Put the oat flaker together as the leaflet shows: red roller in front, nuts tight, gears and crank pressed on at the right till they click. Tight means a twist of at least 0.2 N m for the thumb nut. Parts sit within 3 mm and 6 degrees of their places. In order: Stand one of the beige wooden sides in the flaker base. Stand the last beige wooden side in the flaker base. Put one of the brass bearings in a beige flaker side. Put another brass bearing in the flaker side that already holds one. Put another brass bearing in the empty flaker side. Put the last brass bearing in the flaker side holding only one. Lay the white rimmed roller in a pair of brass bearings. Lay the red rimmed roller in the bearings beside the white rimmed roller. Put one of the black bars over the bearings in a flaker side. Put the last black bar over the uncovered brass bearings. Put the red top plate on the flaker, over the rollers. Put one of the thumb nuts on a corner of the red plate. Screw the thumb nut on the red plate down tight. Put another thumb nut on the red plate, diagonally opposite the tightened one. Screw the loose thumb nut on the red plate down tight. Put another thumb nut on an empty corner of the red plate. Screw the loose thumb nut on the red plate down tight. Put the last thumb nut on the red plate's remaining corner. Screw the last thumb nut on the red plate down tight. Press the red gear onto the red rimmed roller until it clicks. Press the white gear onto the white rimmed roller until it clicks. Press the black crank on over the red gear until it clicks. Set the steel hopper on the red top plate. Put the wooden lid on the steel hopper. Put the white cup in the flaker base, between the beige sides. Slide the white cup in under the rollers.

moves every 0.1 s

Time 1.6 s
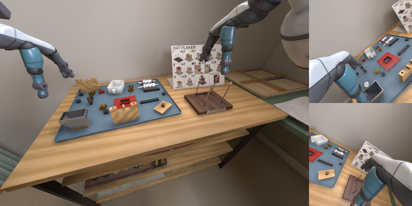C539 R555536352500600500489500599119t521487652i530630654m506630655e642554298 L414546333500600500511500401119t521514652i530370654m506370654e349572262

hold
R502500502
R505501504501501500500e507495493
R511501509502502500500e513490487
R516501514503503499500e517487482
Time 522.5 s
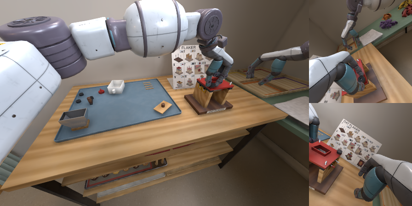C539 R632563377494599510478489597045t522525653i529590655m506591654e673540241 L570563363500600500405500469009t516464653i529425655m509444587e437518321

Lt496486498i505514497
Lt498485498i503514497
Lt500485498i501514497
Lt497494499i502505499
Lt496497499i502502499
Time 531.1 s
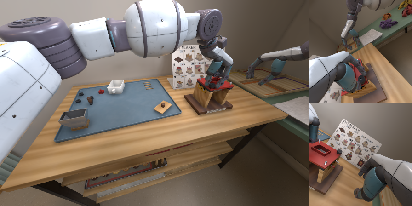C539 R632563377494599510478489597045t522525653i529590655m506591654e673540241 L570563363500600500405500469004t506460653i539428655m509444587e437519321

Lt514509500i487492500
Lt514506500i487494500
Lt510500500i492501500
Lt505493499i497507499
Lt502489499i500511498
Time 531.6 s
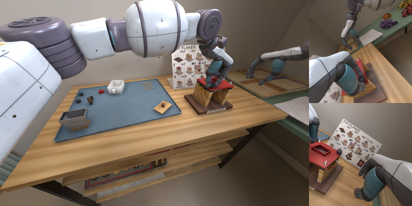C539 R632563377494599510478489597045t522525653i529590655m506591654e673540241 L570563363500600500405500469011t521465653i525423655m509444587e437519321

Lt500489498i501511497
Lt499489498
Lt498489498i503511497
Lt497488498i504511497
Lt496487498i505512497
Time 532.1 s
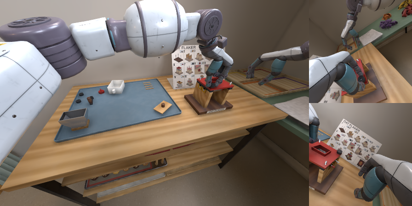C539 R632563377494599510478489597045t522525653i529590655m506591654e673540241 L570563363500600500405500469010t518464653i527424655m509444587e437519321

Lt496486498i505513497
Lt496486498i504514497
Lt498485498i503514497
Lt499485498i501514497
Lt497494499i503505499
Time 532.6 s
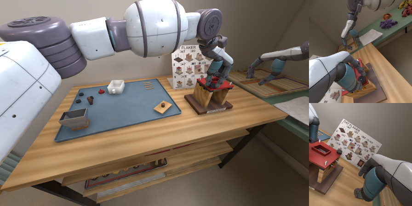C539 R632563377494599510478489597045t522525653i529590655m506591654e673540241 L570563363500600500405500469002t508459654i537430656m509444587e437518321

Lt496497499i503502499
Lt496499499i503500499
Lt499501499i500497499
Lt506506500i495494500
Lt513509500i489492500
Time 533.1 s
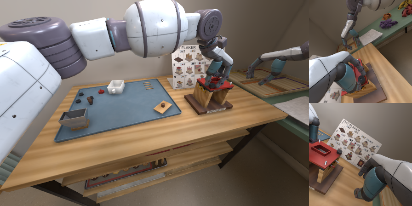C539 R632563377494599510478489597045t522525653i529590655m506591654e673540241 L570563363500600500405500469007t508462653i537426655m509444587e437519321

Lt515508500i486493500
Lt511502500i489498500
Lt506496499i495504499
Lt503490499i499510498
Lt502488498i501512497
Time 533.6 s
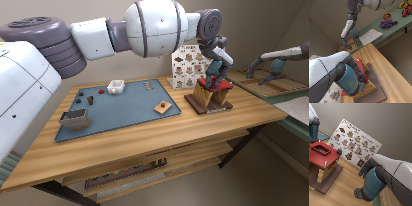C539 R632563377494599510478489597045t522525653i529590655m506591654e673540241 L570563363500600500405500469011t521465653i524423655m509444587e437519321

Lt500489498
Lt499489498i503511498
Lt497489498i504512497
Lt496488498i505512497
Lt496487498i506513497
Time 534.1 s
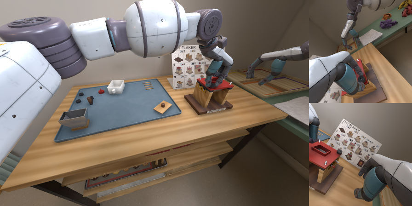C539 R632563377494599510478489597045t522525653i529590655m506591654e673540241 L570563363500600500405500469010t516464653i528424655m509444587e437519321

Lt496485498i505514497
Li504514497
Lt499485498i501514496
Lt501485498
Lt496496499i502503499
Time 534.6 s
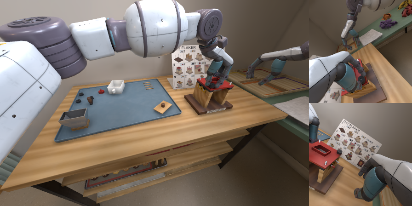C539 R632563377494599510478489597045t522525653i529590655m506591654e673540241 L570563363500600500405500469001t507459653i537430655m509444587e437518321

Lt496499499i504500499
Lt498501499i503499499
Lt503504500i498495500
Lt510507500i491492500
Lt515508500i486492500
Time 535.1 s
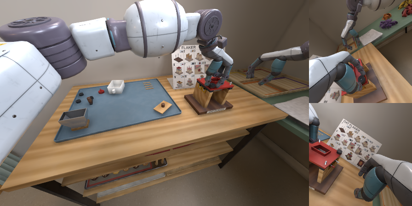C539 R632563377494599510478489597045t522525653i529590655m506591654e673540241 L570563363500600500405500469009t511463653i534424655m509444587e437519321

Lt513505500i487496500
Lt508499500i492502500
Lt504492499i498508499
Lt502488498i500512498
Lt500488498i502512497
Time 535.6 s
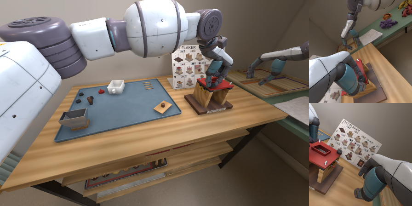C539 R632563377494599510478489597045t522525653i529590655m506591654e673540241 L570563363500600500405500469011t521465653i524423655m509444587e437519321

Lt499489498
Lt498488498i504511497
Lt498488498i505512497
Lt497487498i505512497
Lt497486498i504513497
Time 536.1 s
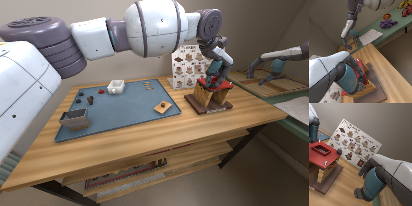C539 R632563377494599510478489597045t522525653i529590655m506591654e673540241 L570563363500600500405500469008t514463653i530425655m509444587e437519321

Lt498486498i504513497
Lt499485498i503513497
Li501513496
Lt497496500i502504499
Lt496499500i503501500
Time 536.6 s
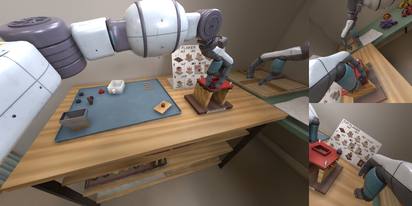C539 R632563377494599510478489597045t522525653i529590655m506591654e673540241 L570563363500600500405500469000t506458653i538431655m509444587e437518321

Lt496500500i503499500
Lt501503500i500496500
Lt508507500i494493500
Lt514509500i488492500
Lt514507500i486494500
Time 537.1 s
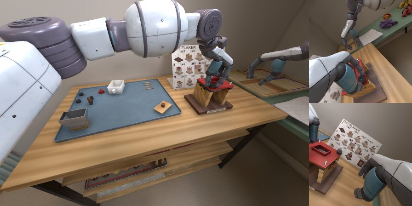C539 R632563377494599510478489597045t522525653i529590655m506591654e673540241 L570563363500600500405500469012t514465653i531423655m509444587e437519321

Lt510502499i490499499
Lt506494499i496506499
Lt503490498i500510498
Lt500489498i501511498
Lt499489498
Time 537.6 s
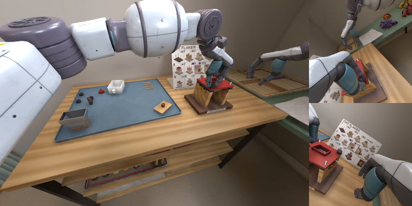C539 R632563377494599510478489597045t522525653i529590655m506591654e673540241 L570563363500600500405500469010t521465653i524424655m509444587e437519321

Lt498489498i503511497
Lt497489498i504511497
Lt496488498i505512497
Lt496487498i505512497
Lt497486498i505513497
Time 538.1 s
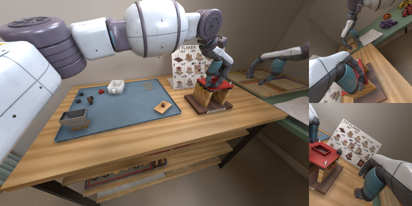C539 R632563377494599510478489597045t522525653i529590655m506591654e673540241 L570563363500600500405500469007t514463653i531426655m509444587e437519321

Lt498485498i504513497
Li502513497
Lt497494499i503505499
Lt496497499i502502499
Lt495499500i503500499
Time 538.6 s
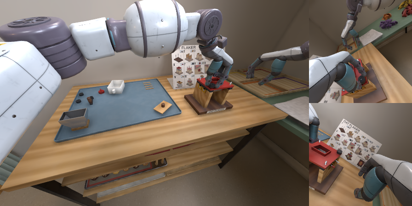C539 R632563377494599510478489597045t522525653i529590655m506591654e673540241 L570563363500600500405500469000t506458653i539431655m509444587e437518321

L500501500t498501500i501498499
Lt504506500i496494500
Lt512508500i490492500
Lt515508500i486492500
Lt513504500i489497500
